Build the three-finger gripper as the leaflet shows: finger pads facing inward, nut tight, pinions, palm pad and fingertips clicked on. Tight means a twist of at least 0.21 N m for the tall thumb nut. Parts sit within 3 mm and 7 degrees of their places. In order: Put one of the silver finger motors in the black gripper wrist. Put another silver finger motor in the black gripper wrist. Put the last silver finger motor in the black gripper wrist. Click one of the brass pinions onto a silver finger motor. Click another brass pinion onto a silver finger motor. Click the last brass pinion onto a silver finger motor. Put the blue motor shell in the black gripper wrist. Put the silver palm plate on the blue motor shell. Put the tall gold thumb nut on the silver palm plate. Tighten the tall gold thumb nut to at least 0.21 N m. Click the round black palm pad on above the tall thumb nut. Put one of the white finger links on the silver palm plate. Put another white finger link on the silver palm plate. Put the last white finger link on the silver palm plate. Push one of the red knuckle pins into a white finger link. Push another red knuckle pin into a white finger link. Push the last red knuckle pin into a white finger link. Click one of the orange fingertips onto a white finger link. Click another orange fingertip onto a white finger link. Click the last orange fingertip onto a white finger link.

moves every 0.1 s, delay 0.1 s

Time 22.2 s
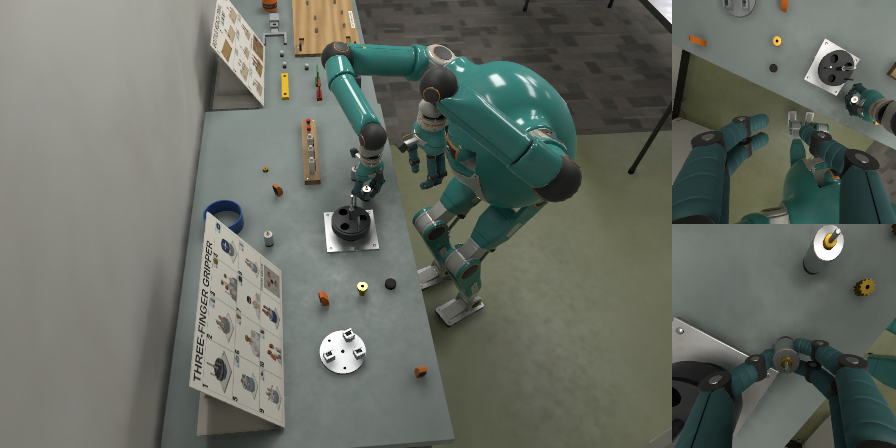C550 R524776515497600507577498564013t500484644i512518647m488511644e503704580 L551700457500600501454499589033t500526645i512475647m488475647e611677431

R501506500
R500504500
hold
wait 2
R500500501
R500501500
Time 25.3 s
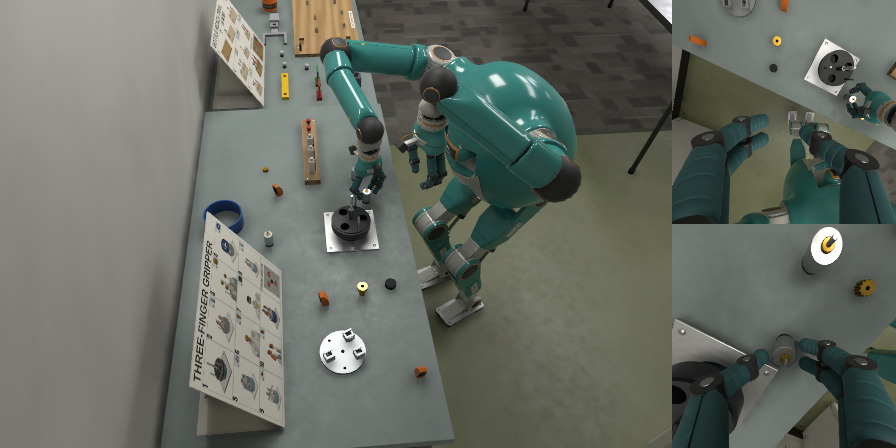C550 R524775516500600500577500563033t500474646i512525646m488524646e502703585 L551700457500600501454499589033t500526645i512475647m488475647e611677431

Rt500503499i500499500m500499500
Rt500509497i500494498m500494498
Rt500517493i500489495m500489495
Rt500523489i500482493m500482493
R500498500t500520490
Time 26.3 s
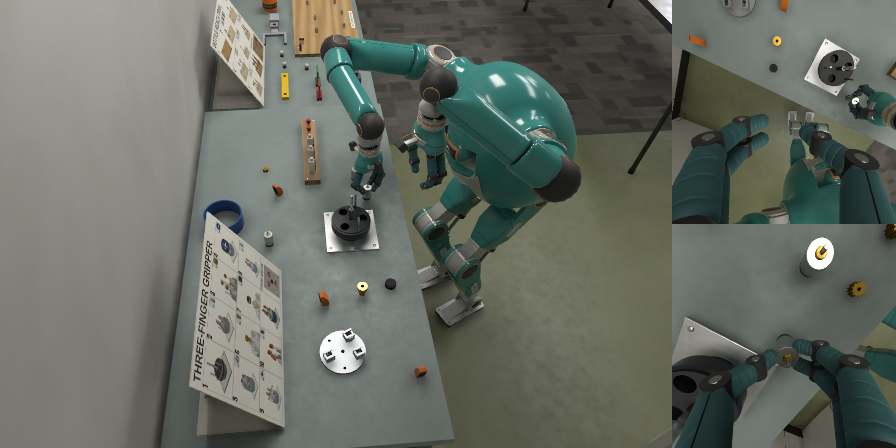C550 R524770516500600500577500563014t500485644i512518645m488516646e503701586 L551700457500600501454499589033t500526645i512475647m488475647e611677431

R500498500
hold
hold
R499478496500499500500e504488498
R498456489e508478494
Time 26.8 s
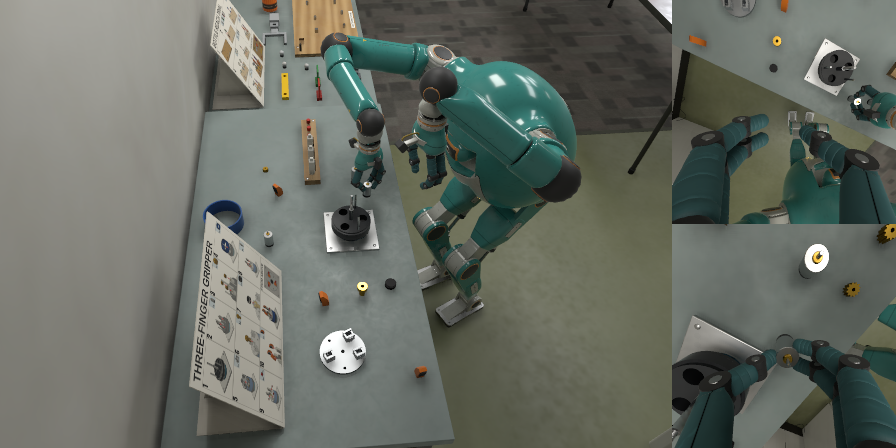C550 R524768516500600500577500563014t500485644i512518645m488516646e503700586 L551700457500600501454499589033t500526645i512475647m488475647e611677431

R498451479500497499500e511477485
R497457470501496498500
R494464461501495499500
R493472456501494499500
R494492456501494499500
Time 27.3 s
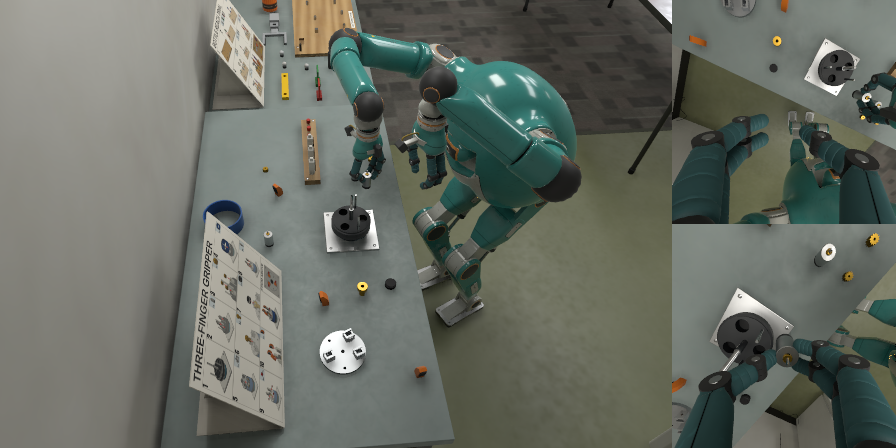C550 R522744501502600501573498569014t500485644i512518645m488515645e509691575 L551700457500600501454499589033t500526645i512475647m488475647e611677431

R495512459501495499500
R496534474500497499500e506518475
R498544489e498518492
R499531498e495515499
R500511501e497506501
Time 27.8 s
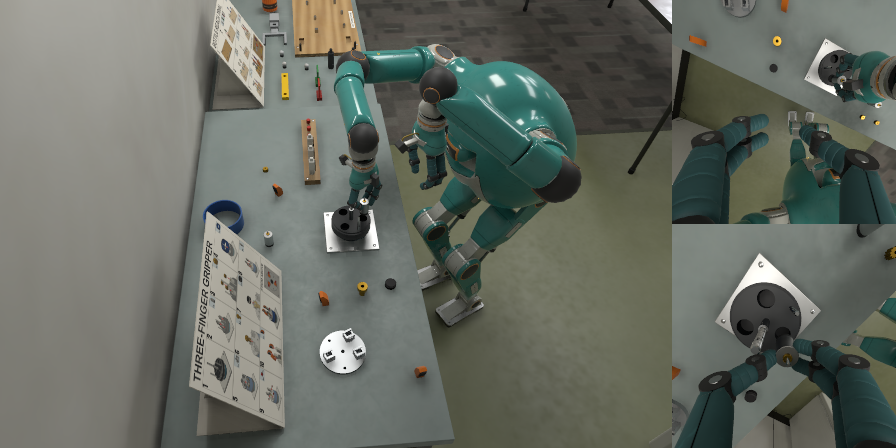C550 R520756486504600503568495573014t500485644i512518645m488515645e514698559 L551700457500600501454499589033t500526645i512475647m488475647e611677431

hold
hold
R498505500
R496510500
R497511501
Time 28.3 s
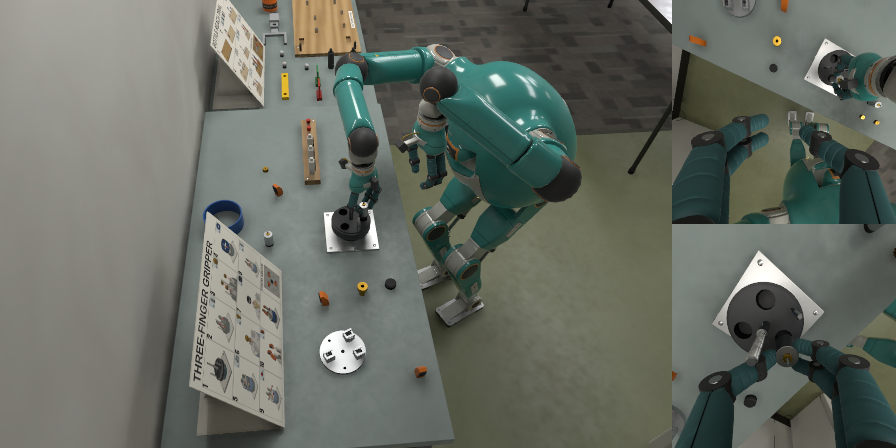C550 R519759486504600502568496573014t500485644i512518645m488515645e513700559 L551700457500600501454499589033t500526645i512475647m488475647e611677431

R500508501
hold
R500501500
hold
hold
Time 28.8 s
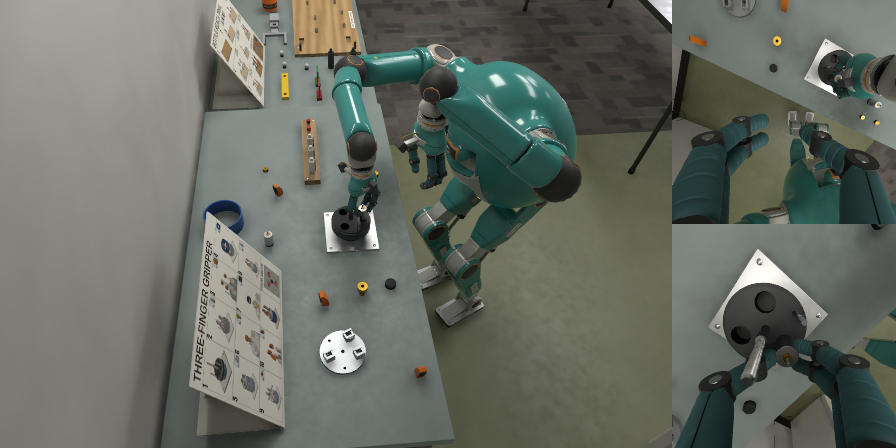C550 R519761487504600502568496573014t500485644i512518645m488515645e512702559 L551700457500600501454499589033t500526645i512475647m488475647e611677431

R500506500
R500511500
R500511500
R499508500
hold
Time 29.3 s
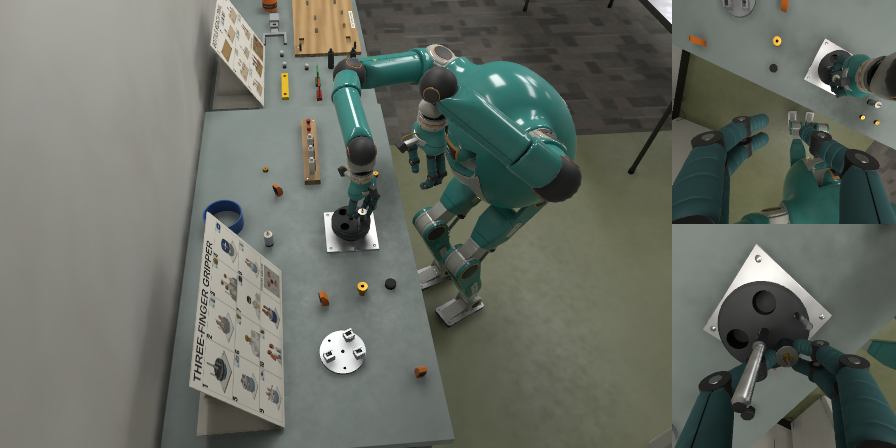C550 R519765486504600503568496573014t500485644i512518645m488515645e512704559 L551700457500600501454499589033t500526645i512475647m488475647e611677431

hold
hold
Rt500510496i500491497m500492497
Rt500499500i500499500m500499500
Rt500499500i500501500m500501500
Rt500498500i500503500m500503500
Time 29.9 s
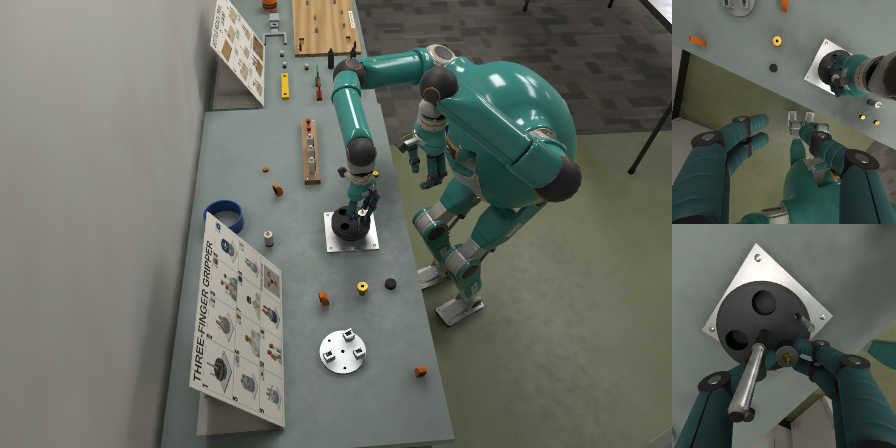C550 R519766486504600502568496573017t500483644i512519646m488516646e512704559 L551700457500600501454499589033t500526645i512475647m488475647e611677431

R500501500
hold
R500493500i500500499
R500480500i500498500e503488501
R500470500e505482501
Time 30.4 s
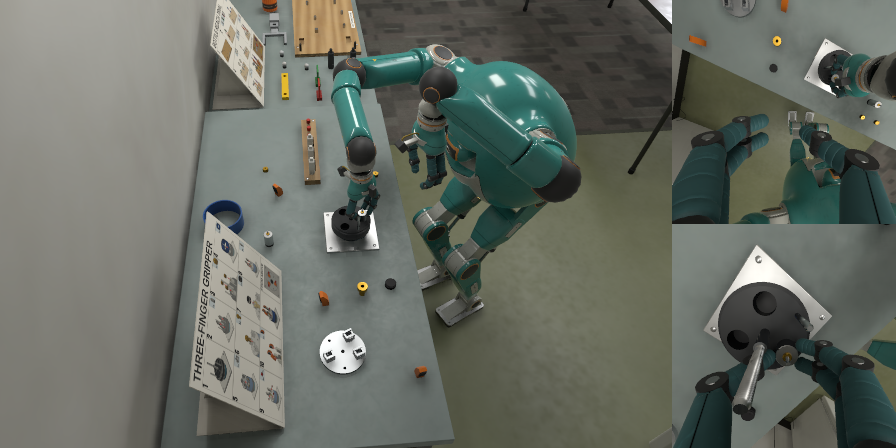C550 R519764486504600502568496573021t500482644i512521645m488519646e512704559 L551700457500600501454499589033t500526645i512475647m488475647e611677431

R500468500t500498500i500500501m500501500
R501467502500501500500t500496501m500502501
R501466505500504500500i500502501
R503470513500511501500t500497501m500502501
R506478525500521501500e495480525
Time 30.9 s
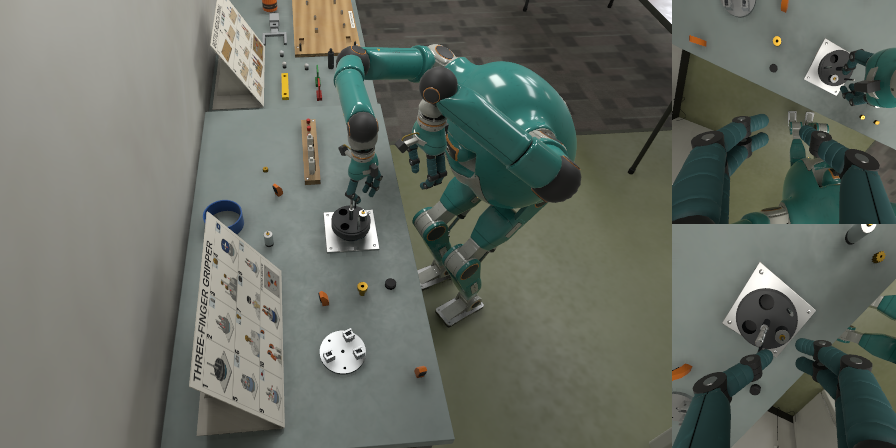C550 R519746488504600502572496569025t500479645i512521647m488520646e514695560 L551700457500600501454499589033t500526645i512475647m488475647e611677431

R509491534500529501500t500496500i500504500m500504500e491482535
R510505539500534501500t500496500e489488539
R510515540500535501500e489494539
R510519540501535501500e491497537
R510520541501536500500e494496536
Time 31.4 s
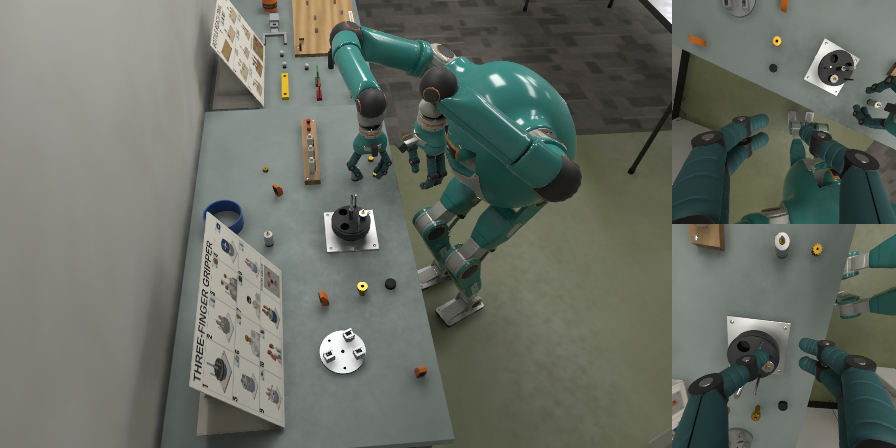C550 R524746507501600499598499519033t500474645i512525647m488524647e509688579 L551700457500600501454499589033t500526645i512475647m488475647e611677431

R510521541501536500500e496496535
R510520541501536501500e498497532
R510520540502536501500e499497531
R508515531501528500500
R504507515501513500500
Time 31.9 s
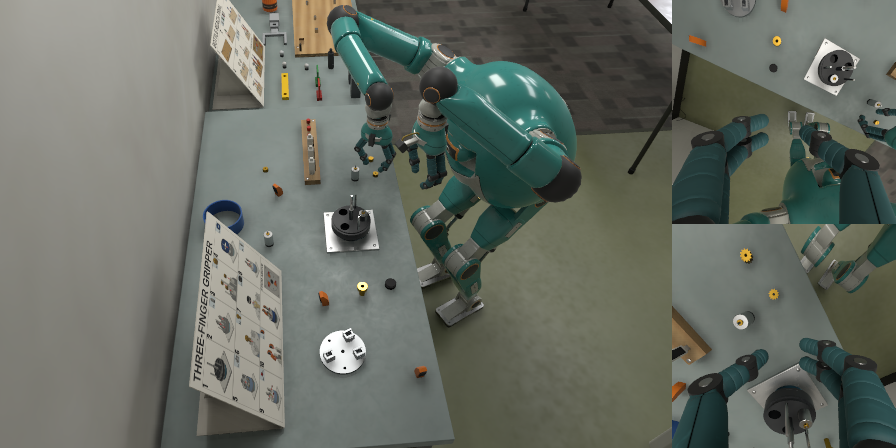C550 R530757529499600500589501455033t500474645i512525647m488524647e507686597 L551700457500600501454499589033t500526645i512475647m488475647e611677431

hold
hold
hold
B501502496
B506507484
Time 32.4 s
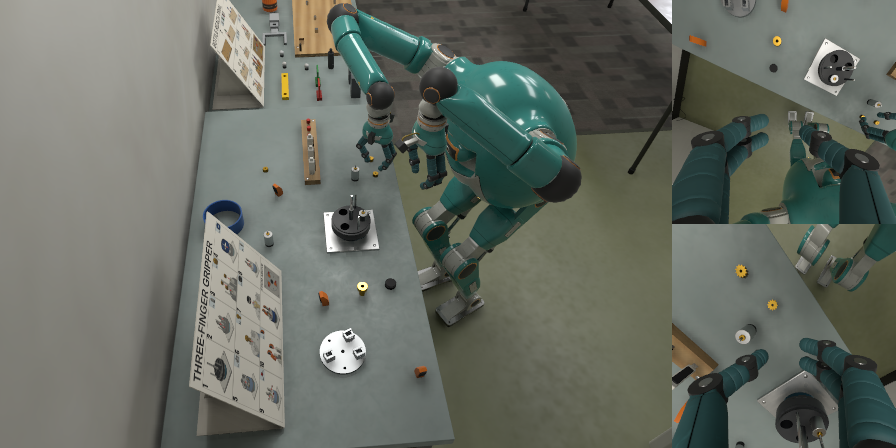C550 R530758531499600500586501449033t500474645i512525647m488524647e507685600 L551700457500600501454499589033t500526645i512475647m488475647e611677431

B512514468
B518520452
R499501498 B522525441
B524528434
B525528433
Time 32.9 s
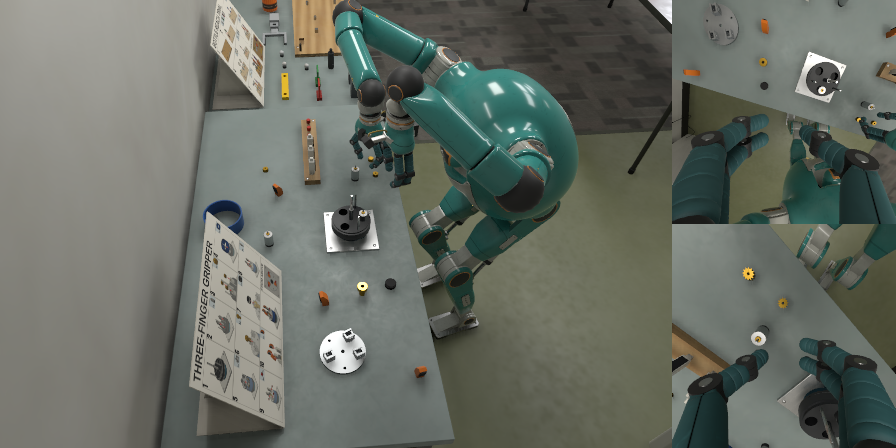C550 R524758535499600500577501436033t500474645i512525647m488524647e511686605 L532700458500600501469499595033t500526645i512475647m488475647e591677424

B524526437
B521523444
B516518456
B510512472
B504505489
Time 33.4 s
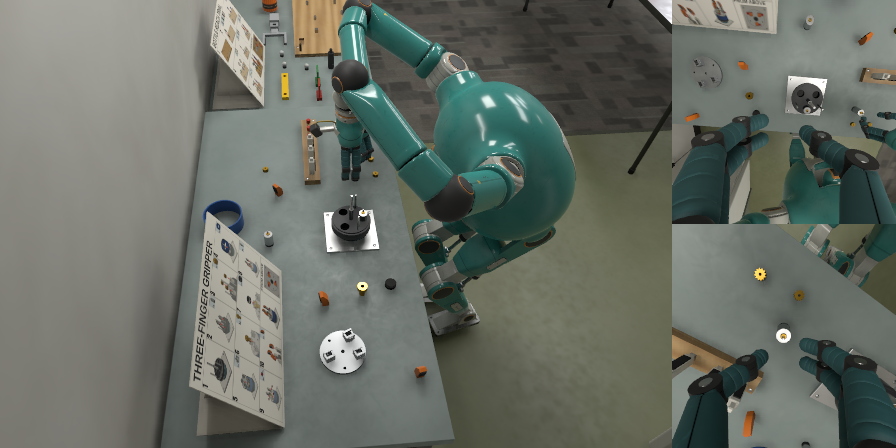C550 R516758541499600500562501422033t500474645i512525647m488524647e519686613 L508701464500600501489499599033t500526645i512475647m488475647e557677419

hold
hold
L486517503500503500500 B500500499
L470536505500505500500
L464543507500506500500
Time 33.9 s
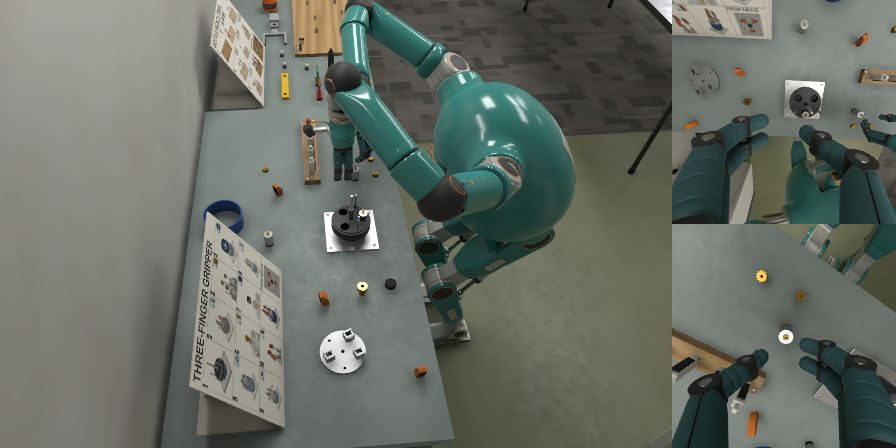C550 R516758541499600500561501421033t500474645i512525647m488524647e520686614 L503705466500600501493499600033t500526645i512475647m488475647e552678419

L465541508500506500500
L466540508500506500500e481514510
L466542507500506501500e481514511
L466542507500506501500e481516512
L465541507500506501500
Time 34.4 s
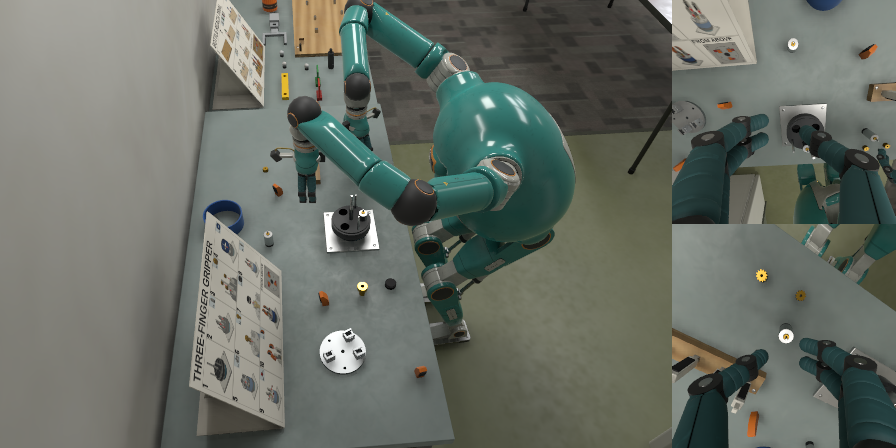C550 R516758541499600500561501421033t500474645i512525647m488524647e520685614 L484728469501600500505500600033t500526645i512475647m488475647e541687424

L465540507500506501500
L466541508500506501500
L466541508500506501500
L465541507500506501500
L465541507500506501500
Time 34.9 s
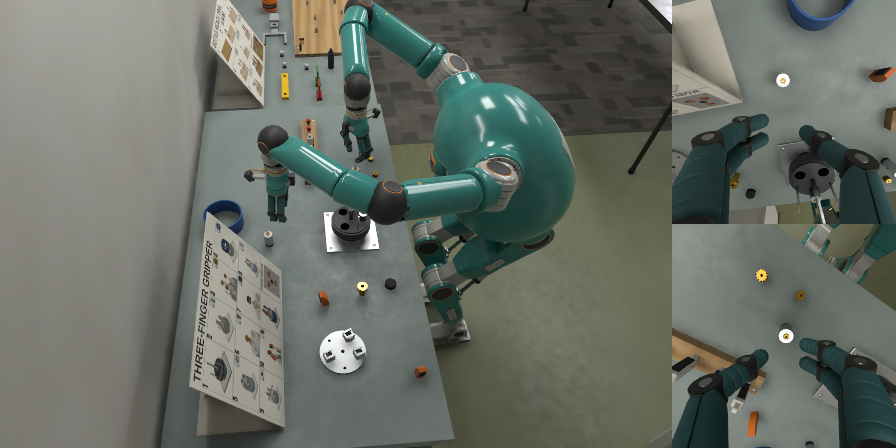C550 R516758541499600501561501421033t500474645i512525647m488524647e520686614 L465751473501600500516500599033t500526645i512475647m488475647e529698434

L468538507500506501500
L481523504
L493508501
hold
hold
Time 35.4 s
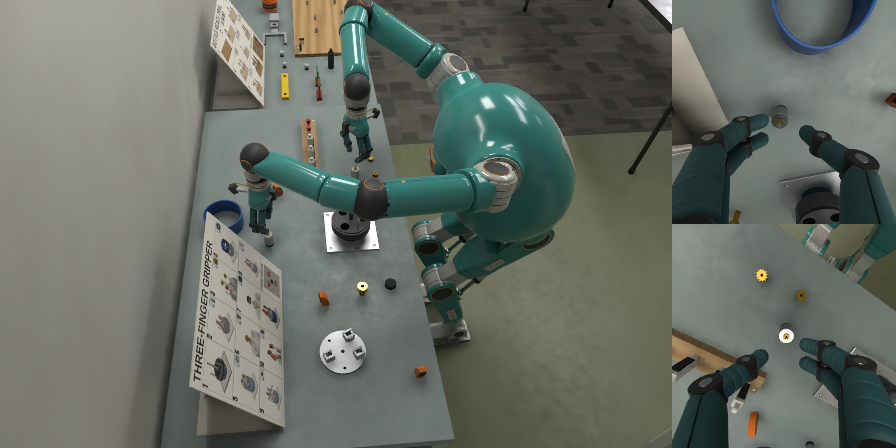C550 R516758541499600501561501421033t500474645i512525647m488524647e520686614 L454764475500600500523500597033t500526645i512475647m488475647e522708445

hold
hold
L500499500
hold
L500499500
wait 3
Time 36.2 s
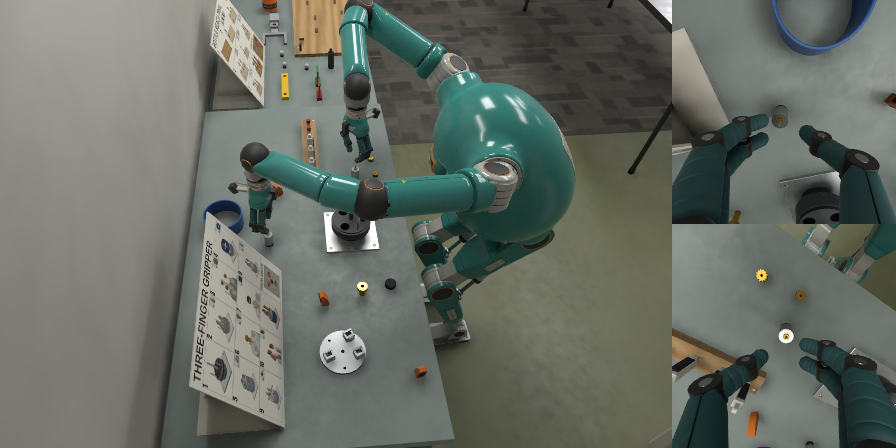C550 R516758541499600500561501421033t500474645i512525647m488524647e520686614 L454764475500600500522500597033t500526645i512475647m488475647e522707445

L502510498
L503519496
L503521497
L501518499501500500500
L500517500
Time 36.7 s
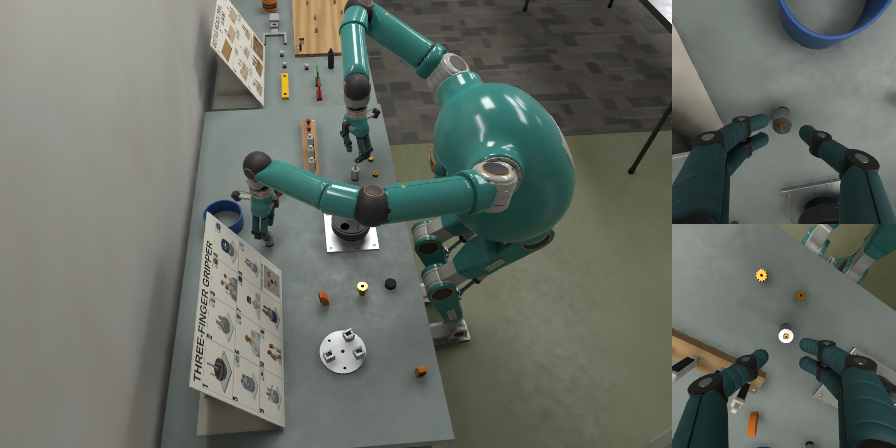C550 R516758541499600500561501421033t500474645i512525647m488524647e520686614 L455771474500600500522500597033t500526645i512475647m488475647e522710442

L500516500
L500510500
hold
hold
Lt500496500i500505500m500505500
Lt500489500i500511500m500511500
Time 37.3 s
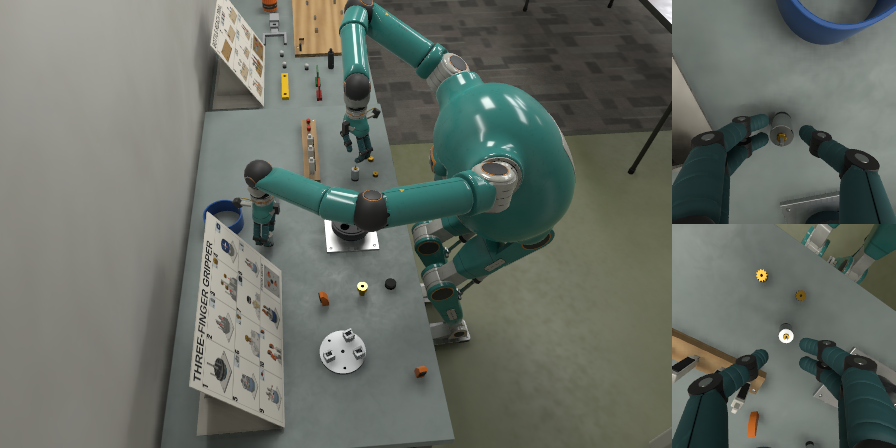C550 R516758541499600500561501421033t500474645i512525647m488524647e520686614 L455776474500600500522500597033t500526645i512475647m488475647e522713442

Lt500494499i500505499m500505499
Lt500498500i500503500m500503500
Lt500497499i500503499m500503499
Lt500488496i500510497m500510497
Lt500486495i500511496m500511496
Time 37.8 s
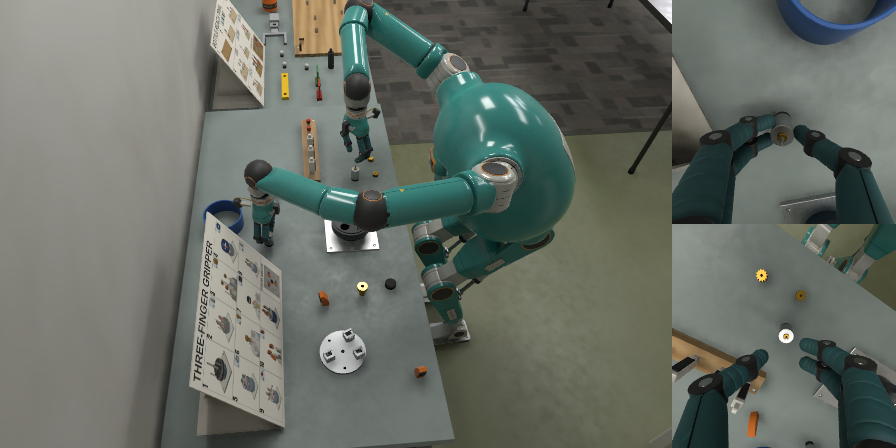C550 R516758541499600500561501421033t500474645i512525647m488524647e520686614 L455776474500600500522500597018t500518645i512483646m488482647e522713442

Lt500485494i500512496m500512496
L500499500t500485494m500513496
L500495500i500512496
L500490500e501491501
L500485500
L500482500
